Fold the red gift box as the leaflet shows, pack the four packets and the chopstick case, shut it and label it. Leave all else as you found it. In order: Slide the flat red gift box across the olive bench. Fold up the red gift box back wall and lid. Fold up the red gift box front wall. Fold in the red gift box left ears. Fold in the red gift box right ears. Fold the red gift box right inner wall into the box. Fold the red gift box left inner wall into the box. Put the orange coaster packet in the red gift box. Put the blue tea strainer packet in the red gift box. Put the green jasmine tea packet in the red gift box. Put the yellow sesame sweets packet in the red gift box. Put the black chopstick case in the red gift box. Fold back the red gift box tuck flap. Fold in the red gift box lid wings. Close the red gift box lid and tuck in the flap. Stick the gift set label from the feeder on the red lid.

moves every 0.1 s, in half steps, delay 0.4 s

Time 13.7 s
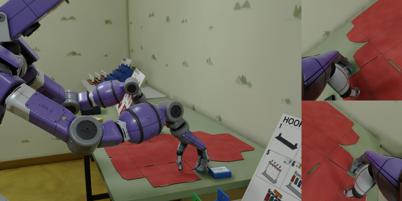C512 R531622538485599496594515529046t515517624i521577625m504578625r488578622e452577494 L496621649485599495406484470046t515484624i521422625m504422625r488422622e407585642

R458508484i500499501 L460504488
R445508479 L446504483
R435510477m500499500 L437504479i500501501
R427512477 L431504478e439512519
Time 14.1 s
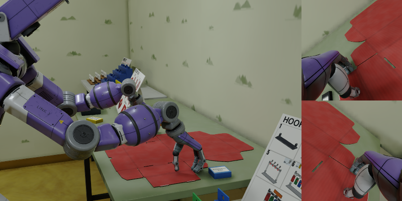C512 R527622538486599496595514529047t515517624i521578625m504578625r488578622e449581490 L492622647486599495406485470047t515484624i521422625m504422625r488422622e402588642

R423514477i501497500 L427506477
R423514475 L425506477
R423512475497498505500i500496499 L423506477i500502500
R427512475 L429504476
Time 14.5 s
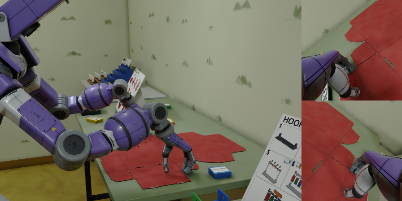C512 R515622535487599496595513529047t515516624i521580626m504578625r488578622e441587481 L481622643486599496406486470047t515484624i521421626m504422625r488422622e390591646

R433512479 L435504477
R440510482 L443504481i500502499
R450510486 L452504484
R463508489i500498501m500500501 L465504489
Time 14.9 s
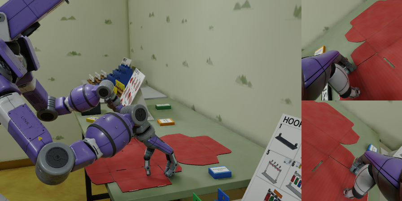C512 R500622530488599496595513530046t515516624i521578625m504578625r488578622e432591471 L465622638487599496406486470047t515484624i521422626m504422625r488422622e376592648

R477506491 L477500493
R491494492 L492490500
R504482493i500499500e515486495 L505478507
R511470494 L508470510i500499500
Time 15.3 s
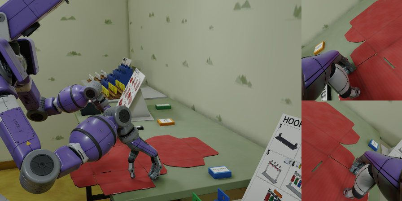C512 R489622527487599496595513530046t515516624i521577625m504577625r488578622e426592465 L454622635486599495406485470046t515484624i521423625m504422625r488422622e368592649

R511470496i500502499m500500499 L507472507
R507480497i500502500 L505484505
hold
L500500500
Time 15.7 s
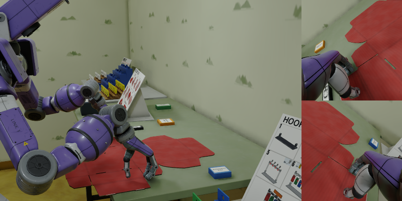C512 R488619525486599495594515530045t515516624i521576626m504578626r488578622e428590464 L453619635485599495406485470046t515484624i521423625m504422625r488422622e369591650

hold
R495500503502498500500t500502500i500497500m500498500r500497500 L502498500498498502500t500503500i500497500m500497500r500497500
R478498518505486495500t500505500i500495500m500496500r500495500 L511488506487492506500t500509500i500491500m500492500r500491500
R457496532510474490500i500495500m500496500r500495500 L520478512478484510500t500514500i500486500m500486500r500486500
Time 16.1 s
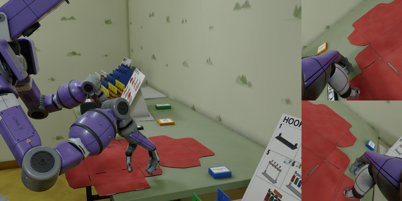C512 R489616525485599495594515530046t515516624i521578626m504577625r488578622e429589464 L453616636485599495406484471047t515484624i521423625m504422625r488422622e370590651

R443494540513468486500t500504500i500494500m500496500r500495500 L526472515471480513500t500517500i500484500m500483500r500484500
R441494539513468486500t500503500i500494500m500496500r500495500 L526472515471480515500t500517500i500486501m500483500r500484500
R441496539513468488500t500503500i500494500m500496500r500495500 L524474513471480515500t500515499i500486499m500485500r500486500e542478512
R443496540513466488500t500504500i500494500m500496500r500495500 L524474511471480513500m500491500r500491500e533462527
